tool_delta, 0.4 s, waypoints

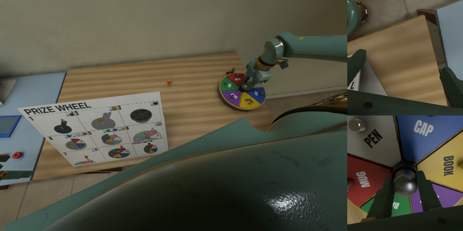R 383 488 410, 0 100 0, 19 0 -98, 33. L -548 441 15, 0 100 0, -91 0 41, 110. Base. Camera 567, 0 90 43, 100 0 0

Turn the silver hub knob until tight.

R500500499500500612491
